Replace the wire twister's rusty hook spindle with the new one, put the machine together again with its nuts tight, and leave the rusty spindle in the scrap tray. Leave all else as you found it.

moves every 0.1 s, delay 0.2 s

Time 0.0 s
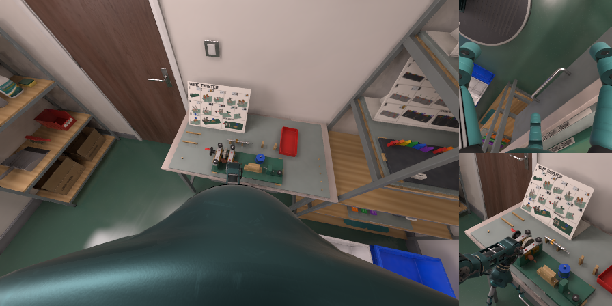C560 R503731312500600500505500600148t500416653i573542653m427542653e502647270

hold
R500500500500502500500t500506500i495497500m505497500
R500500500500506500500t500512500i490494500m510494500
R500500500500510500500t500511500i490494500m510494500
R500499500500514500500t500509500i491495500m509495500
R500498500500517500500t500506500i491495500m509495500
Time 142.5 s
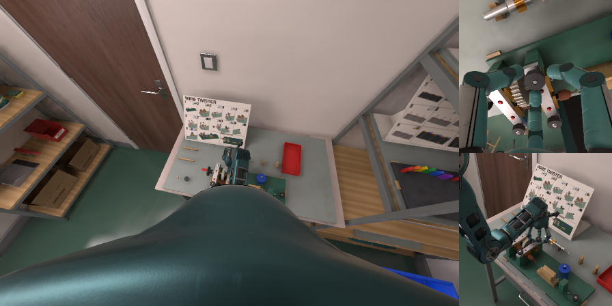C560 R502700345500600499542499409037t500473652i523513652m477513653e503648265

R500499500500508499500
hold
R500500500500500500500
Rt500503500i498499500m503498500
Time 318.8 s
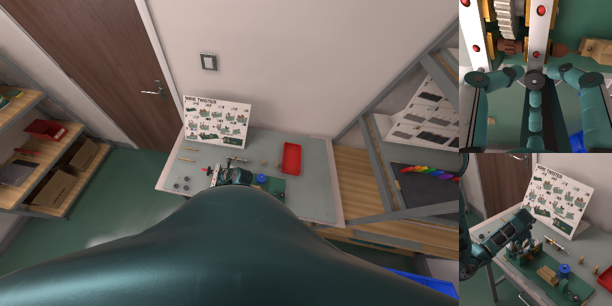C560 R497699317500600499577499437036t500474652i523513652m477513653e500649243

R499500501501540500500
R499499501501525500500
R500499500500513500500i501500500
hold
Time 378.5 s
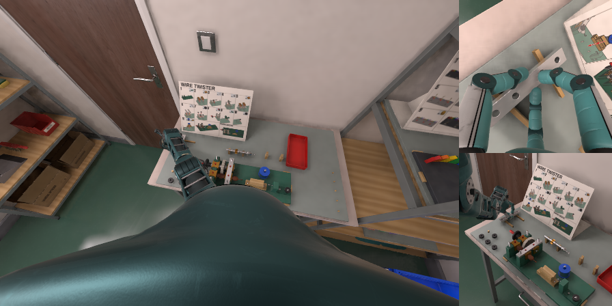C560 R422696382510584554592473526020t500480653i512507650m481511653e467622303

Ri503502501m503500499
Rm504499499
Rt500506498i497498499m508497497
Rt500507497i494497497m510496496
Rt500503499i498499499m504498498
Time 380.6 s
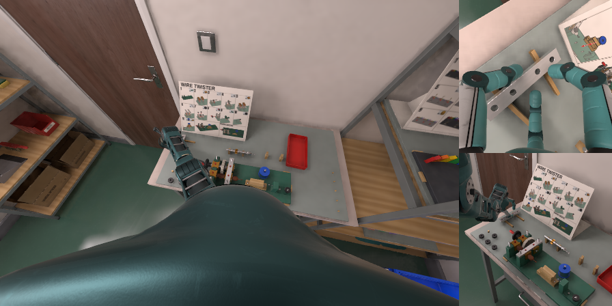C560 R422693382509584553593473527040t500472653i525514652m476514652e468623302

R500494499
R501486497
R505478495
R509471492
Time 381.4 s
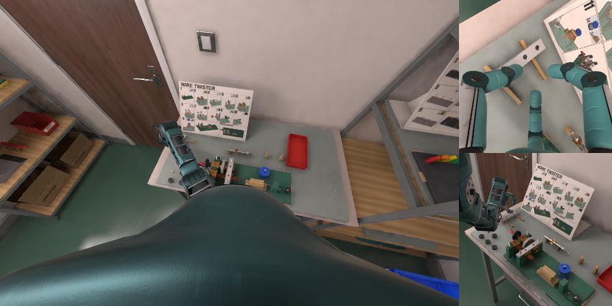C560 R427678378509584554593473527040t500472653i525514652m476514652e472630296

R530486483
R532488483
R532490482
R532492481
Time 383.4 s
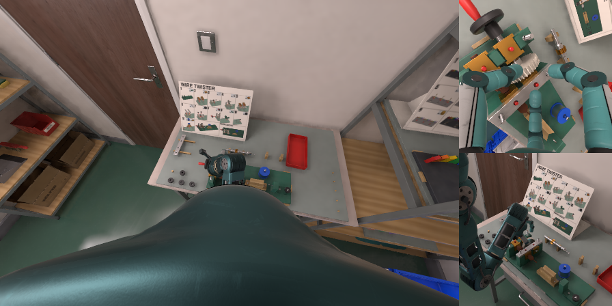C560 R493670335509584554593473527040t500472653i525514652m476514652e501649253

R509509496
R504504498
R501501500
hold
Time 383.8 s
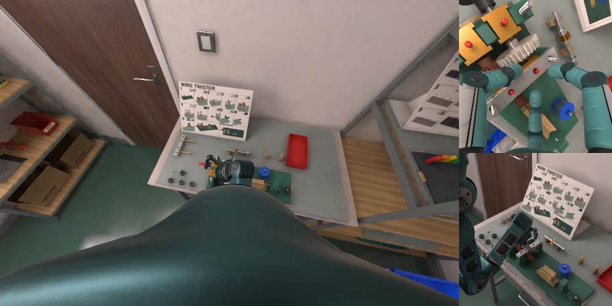C560 R499675332509584554593473527040t500472653i525514652m476514652e501649247

hold
R499503500
R498507500
R498509500
R499507500
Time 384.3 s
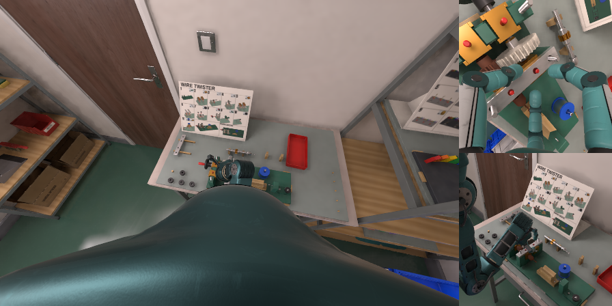C560 R499675332509584553593473526040t500472653i525514652m476514652e501649247

R500505500
R500503500
R500502500t500498500
hold
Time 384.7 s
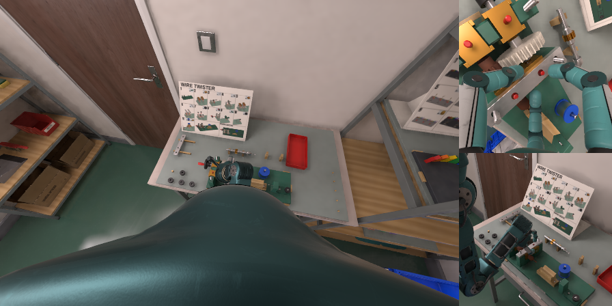C560 R499678332509584553593473526039t500473652i525514652m476514652e501649246

hold
Rt500503500i497498500m503498500
Rt500504500m504498500
Rt500504500i496498500m504498500
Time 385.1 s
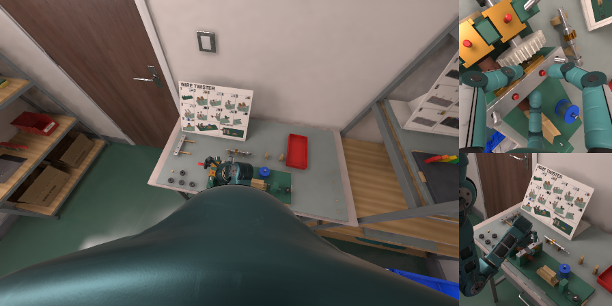C560 R499679332509584553592473526040t500472652i525514652m476514652e501649245

Rt500504500i496498500m504498500
Rt500504500i496498500m504498500
Rt500504500i496498500
Rt500502499i497498499m504498498
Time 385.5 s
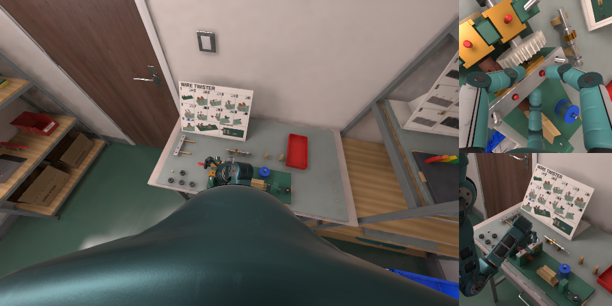C560 R499679332509584553593473526031t500476652i521512652m480512652e501649245

Rt500505498i494496497m508495496
Rt500507497i492495496m511494495
Rt500505498i496497498m507496497
Rt500507498i497498499m508495497
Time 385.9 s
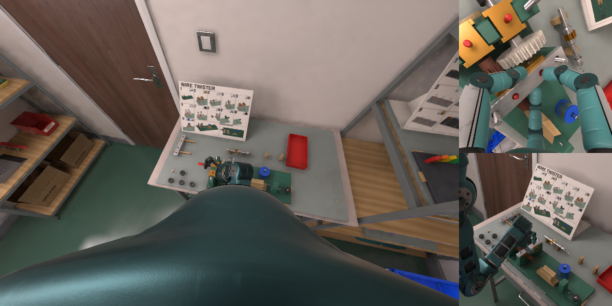C560 R499679332509584553593473526024t500478652i516509651m482511652e501649245

hold
hold
R500499501t500506497
R500498501
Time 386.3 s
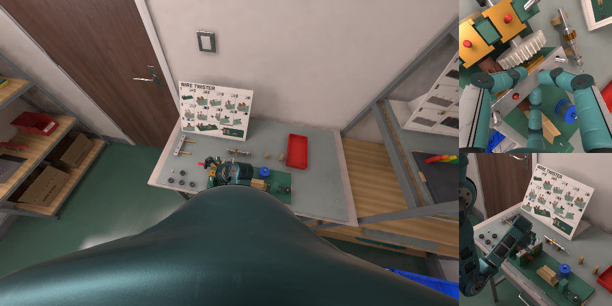C560 R499679332509584553593473526019t500479652i511506649m482510652e501649245

R500496500
R500495500
R500494500
R500494500
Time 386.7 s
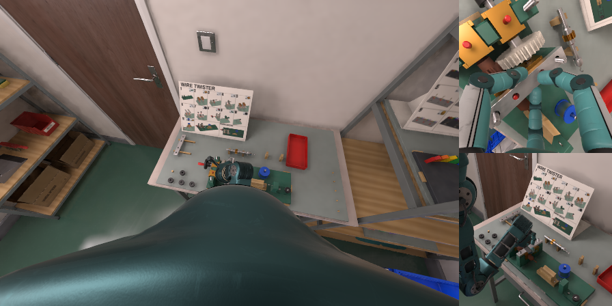C560 R499678332509584553593473526019t500479652i510506649m482510652e501649246

Rt500507497m509494495
R500499500t500509497i497499499m511493495
Rt500510496i496497498m513492494
Rt500512495i494497496m515491492
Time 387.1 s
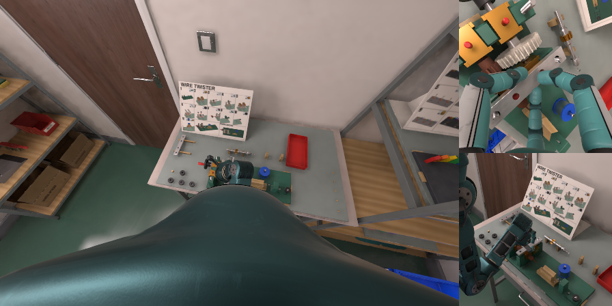C560 R499676332509584553593473526019t500479652i510506649m482510652e501649247

R500499500t500514493i493496495m517490490
R500496499i495497497
R500493499t500513494i498499499m517490491
R500491500t500514494
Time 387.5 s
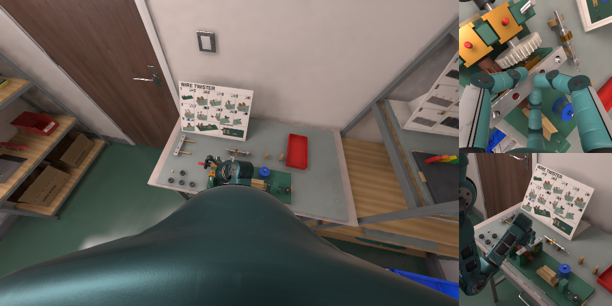C560 R499676332509584553593473526014t500480652i505503645m483510652e501649247

R500490501
R499490500
R499490500
R496491502t500512494i501501501m516490491
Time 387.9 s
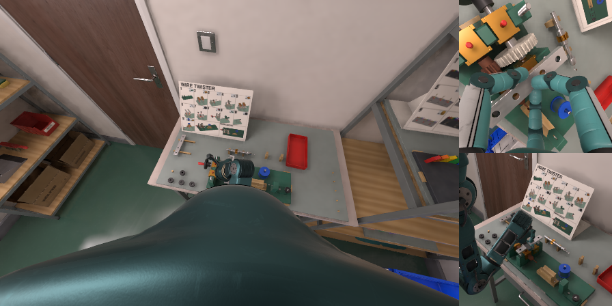C560 R499673332509584554593473526012t500480652i502501644m483510652e501649248

R491492504
R484494507t500512495i502501501m515491492
R479497511
R477499514t500513494i500500499m516490491
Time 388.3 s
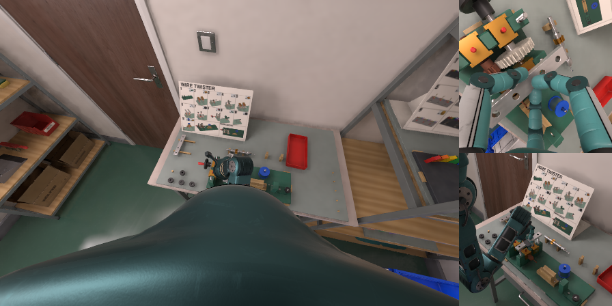C560 R497669333509584553592473526013t500480652i503502645m483510652e501649251

R477500515i499500500
R477500515
R477500515
R478500516
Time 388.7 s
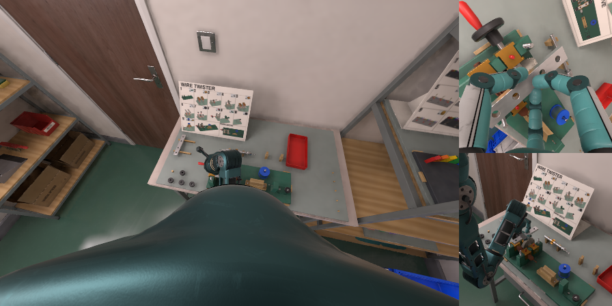C560 R487668339510584553592472526013t500480652i504502644m483510652e501649256

R478500517
R479500517t500512494m515491492
R479500517
R479500517t500511495i501501501m514491493
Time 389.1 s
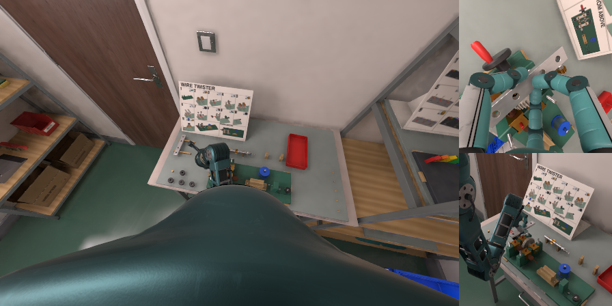C560 R477668345510584553592472526013t500480652i503502645m483510652e499648263

R478500517t500512495i501500500m515491492
R478501517t500513494i500500499m516490491
R479501516
R479502516
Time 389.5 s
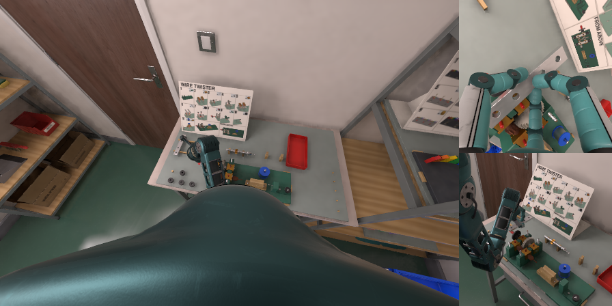C560 R468669353510584553592473526013t500480652i504502645m483510652e495647271

R480504516t500514494i499499500m517489491
R481505517m517489490
R481506517t500514493i498499499
R481508517i499500500
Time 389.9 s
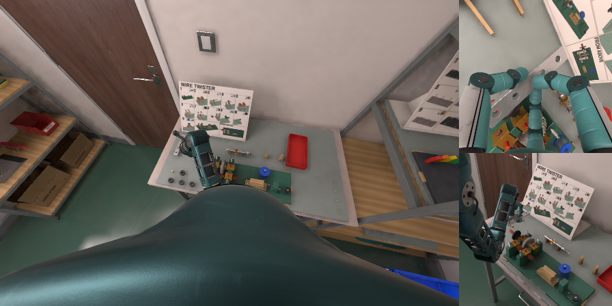C560 R459670360510584553592472526013t500480652i503502644m483510652e491644278

R482510516t500513494i501500500m516490491
R483511516
R483511516
R483513515
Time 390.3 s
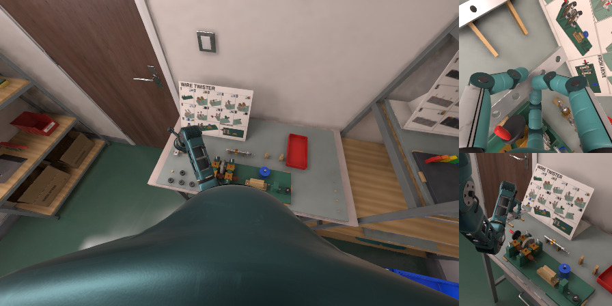C560 R450674367510584553592473526012t500480652i502501644m483510652e487641284

R484515514
R486518513t500514494i499499500m517489491
R487520511
R491523509
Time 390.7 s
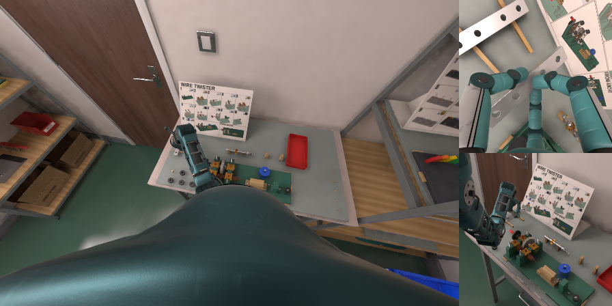C560 R443680374510584553592472526012t500480652i503502644m483510652e482637289

R494523506
R496520504t500512494i502501501m515491492
R497515502t500510495i504502502m513492493
R499508501t500509496i505503503m512492494
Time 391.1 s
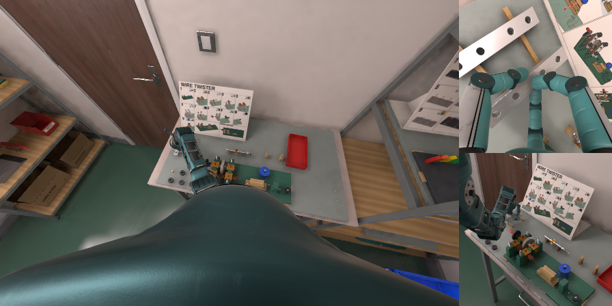C560 R439689378510584553592473526012t500480652i502501644m483510652e480634293

hold
Rt500512494i499499499m515491492
Rt500513494i496498497m516490491
Rm516490491
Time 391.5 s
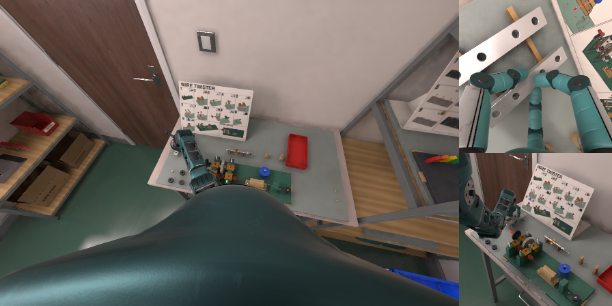C560 R438694379510584553592473526015t500480652i506504647m483510652e479634294

R500503499t500514493m517489490
R500506499m517489490
R500506499
R500504500
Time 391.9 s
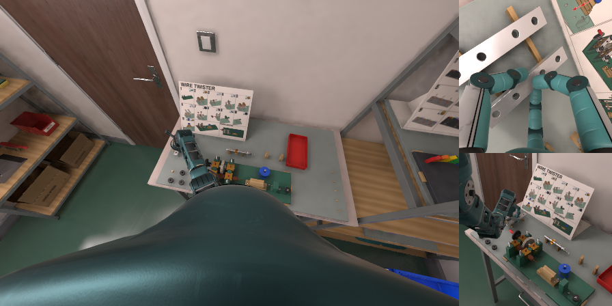C560 R438694379509584553593473526012t500480652i503502644m483510652e479634294

R499503500
R499503500
hold
hold
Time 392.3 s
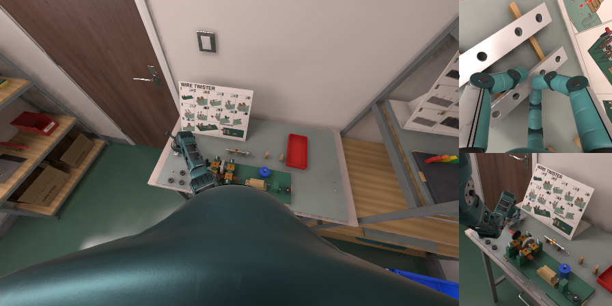C560 R438696378510584553593473526012t500480651i503502644m483510652e479633294

Rt500510496m514492493
Rt500504499m505497498
Rt500499500m499500500
Ri501501500
Rt500498499i502501500m499501499
Ri503502501m498501500
Rt500495500i509505503m495503500
Rt500493501i514508506
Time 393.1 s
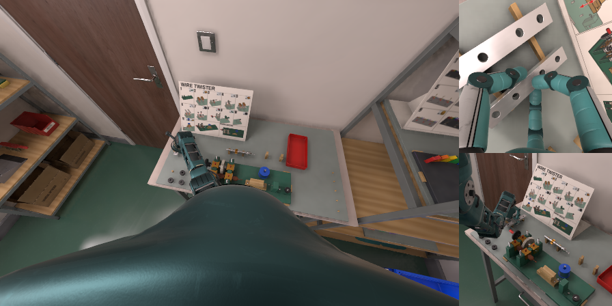C560 R437697378509584553593473526016t500478652i503502644m481511652e479633294

Rt500495501i514508506
Rt500499500i511507505
R500498500t500501500i507504503
R500491500i505503502
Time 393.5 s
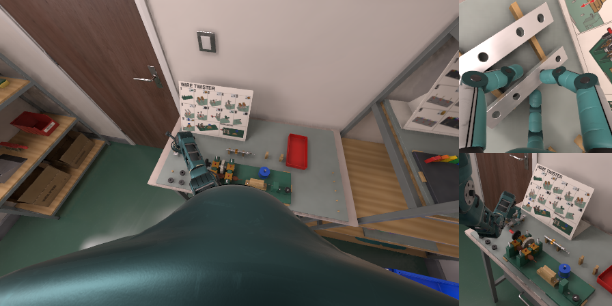C560 R438697378509584553593473526033t500471652i516509649m476514652e479633294

R500485500
R500488500
hold
hold
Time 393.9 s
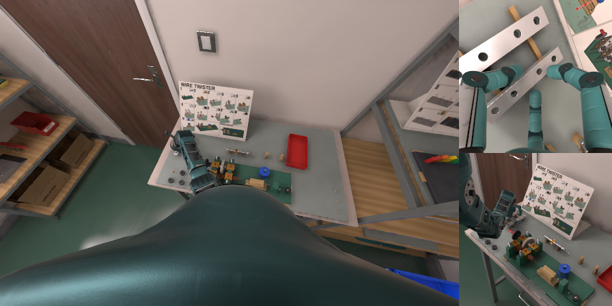C560 R437693378509584554592473527038t500472652i523513652m476514652e479634294

hold
R501492500
R503482498
R505473493
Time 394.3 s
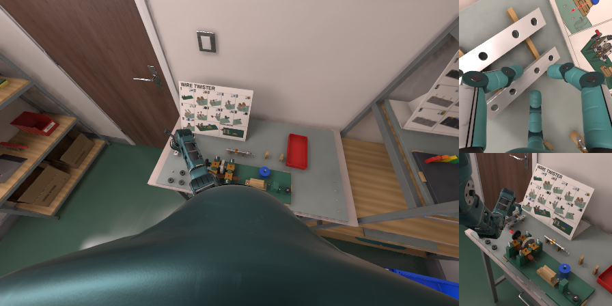C560 R438692378509584553593473527038t500472652i524514652m476514652e479634294

R508468488t500502500i498499500m502499500
R512468485498502500500t500508500i493496500m507496500
R517473481496504501500t500504500i498499500m503499500
R520477479495506502500t500504499i493496498m506496498
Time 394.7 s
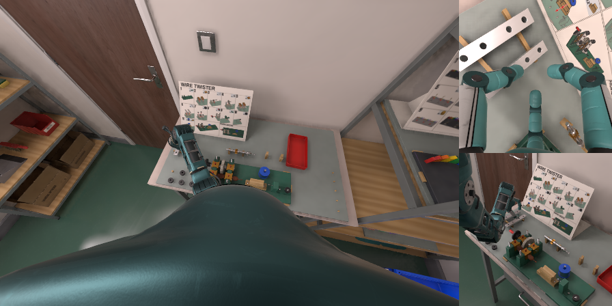C560 R440680375509584553593473526036t500474652i523513652m477513652e481636291

R522481477493507503500t500501500i498499500m501499500
R525485476491508504500t500504500i496498500m503498500
R527489475490509504500t500503501i497498501m502499501
R526493474490510504500t500504500m503498500
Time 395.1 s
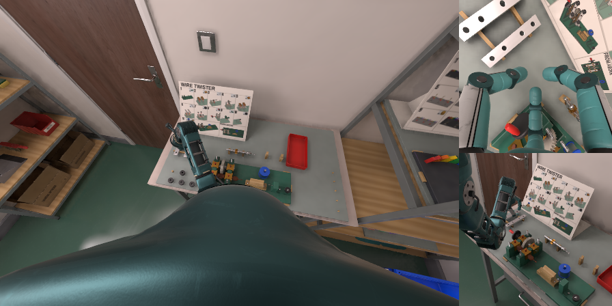C560 R449670365510589545596479520025t500479652i517510652m482511652e485639287

R524496473490510505500t500503499i496498498m504498499
R521499472488511505500t500509496i489493494m511494495
R519500473488512505500t500501500i498499500m501499500
R518501475488512505500t500504498i494496497m506497497
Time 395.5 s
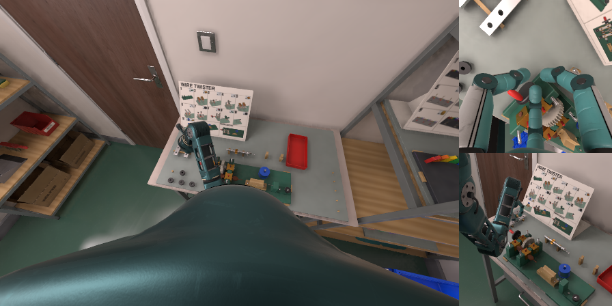C560 R460668353509595530599488509016t500483652i513508651m485509652e490642283

R518501475488511505500t500496502i506503503m496503503
R518502474488511505500t500497502
R520503472489510505500
R521506472491508504500
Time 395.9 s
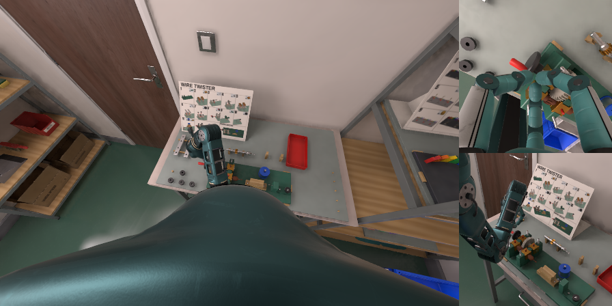C560 R468668342505599512600496493010t500486651i510506650m489507651e495644279

R520510474494505503500
R514513481
R508515489
R503516496
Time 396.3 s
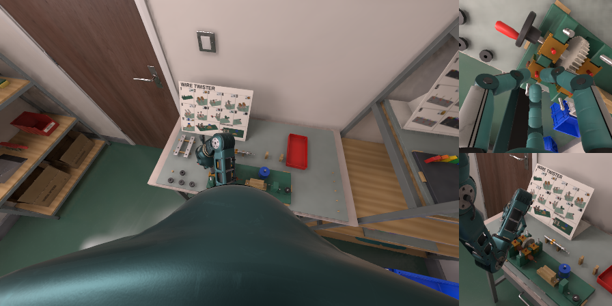C560 R477671330500600500599500483016t500483653i514508652m486508652e499647272

R500516499
R499513500
R500509500
R500505501
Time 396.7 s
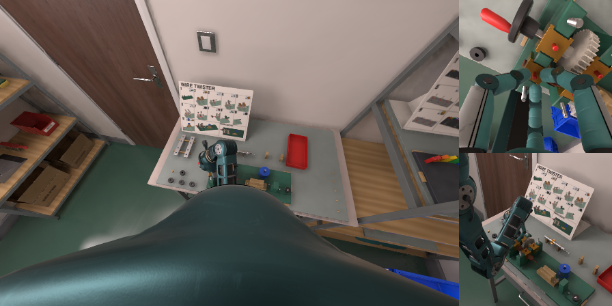C560 R478678328500600500599500483016t500483653i514508652m486508652e500648266

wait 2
R500501500
Rt500503500i498499500m502499500
Rt500505500i496498500m504498500
Rt500505500
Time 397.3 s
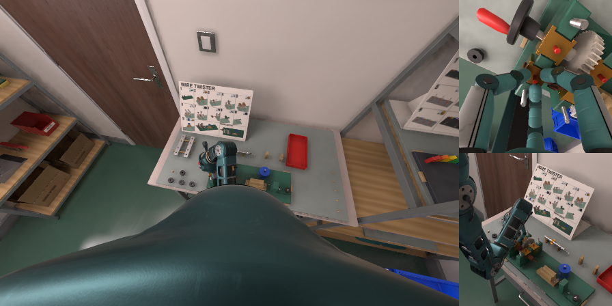C560 R478680328500600500599500483016t500484652i514508652m486508652e500648265

Rt500505500i496498500m504498500
Rt500505500i496498500m504498500
Rt500500499i496498500m504498500
Rt500501500i499500500m501500500
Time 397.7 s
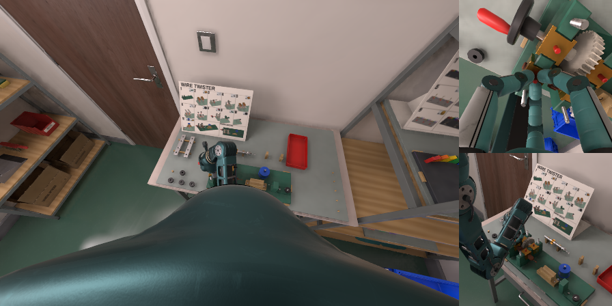C560 R478680328500600500599500483006t500489653i510506652m490506653e500648265

Rt500506497i494496496m506496496
R500500500t500511495i488493492m512493492
R500499500t500514492i484491489m516491489
R500497500t500513493
R500496500i485491490
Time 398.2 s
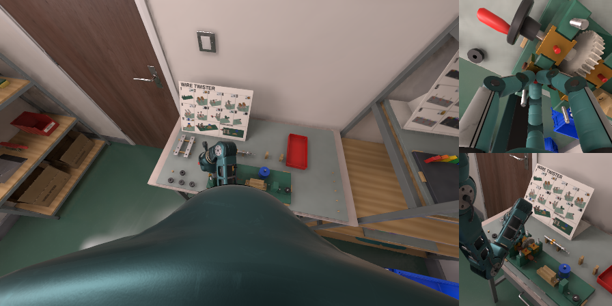C560 R478680328500600500599500483002t500491652i508505652m491505652e500648265

R500495500
R500495500
hold
R501498500
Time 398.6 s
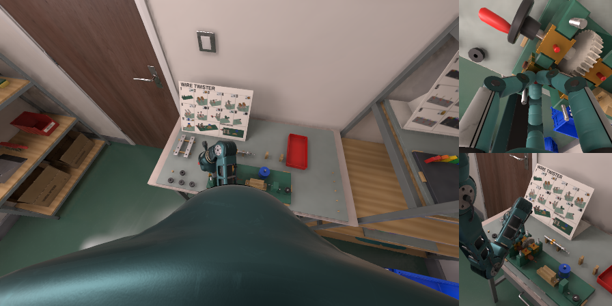C560 R478678328500600500599500483001t500492652i508505652m492505652e500648265

hold
hold
R500496500
R500492500
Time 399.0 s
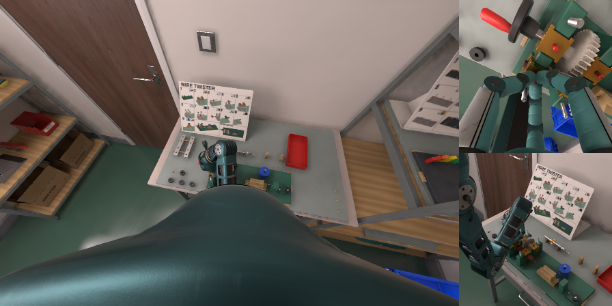C560 R478677328500600500599500483001t500492652i508505652m492505652e500648266

R501490500
R500489499
R498487500
R495486502
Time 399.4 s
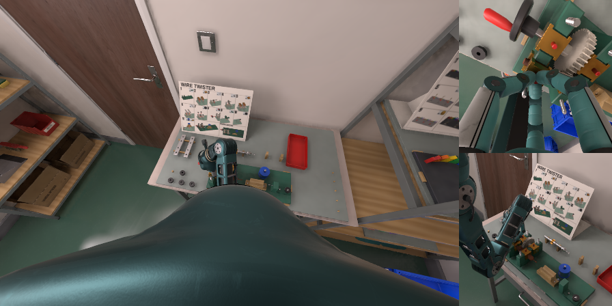C560 R478675328500600500599500483001t500492652i508505652m492505652e500648267

R487489510
R480494517
R478496521
R480497523
